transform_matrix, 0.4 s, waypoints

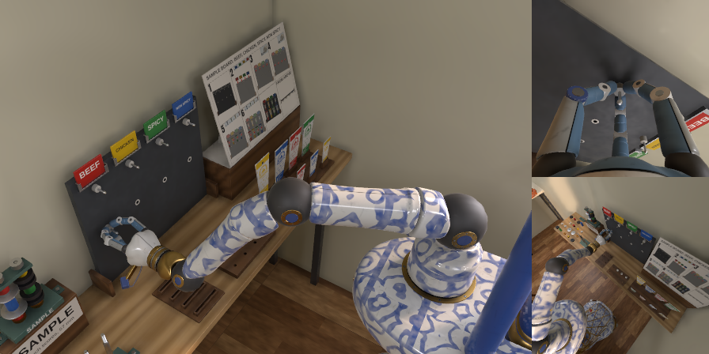R 799 261 186, 100 -6 0, 0 1 100, 11, tips 0 -14 146, 11 6 145, -12 7 146. Base. Camera 39 791 1088, 38 -65 -65, -86 -51 0
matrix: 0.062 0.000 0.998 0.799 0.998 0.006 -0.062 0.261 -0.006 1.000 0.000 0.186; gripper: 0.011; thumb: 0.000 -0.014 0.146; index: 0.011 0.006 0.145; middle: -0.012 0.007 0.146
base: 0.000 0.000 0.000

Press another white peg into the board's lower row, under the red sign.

matrix: 0.055 -0.001 0.998 0.809 0.998 0.005 -0.055 0.260 -0.005 1.000 0.001 0.186; gripper: 0.000; thumb: 0.000 -0.001 0.139; index: -0.004 -0.001 0.137; middle: 0.006 -0.004 0.135
